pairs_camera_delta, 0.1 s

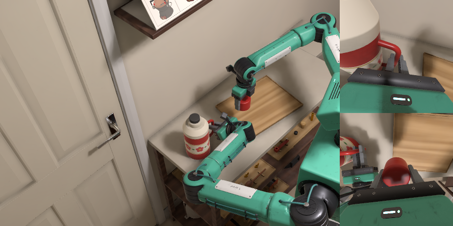R 321 -48 1907, 9 63 77, 67 -61 42, 67. L 191 57 1954, -58 -11 81, 69 -60 41, 12. Base. Camera 1619, -12 -65 -75

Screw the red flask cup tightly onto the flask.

R: position x=-42 y=-13 z=-45 rotation rx=-0.6 ry=-7.6 rz=-8.0 grip=-8 | L: position x=+0 y=+0 z=-1 rotation rx=-0.2 ry=-0.4 rz=+0.3 grip=-5 | base forward=+0 left=+0 turn_left=+0.0
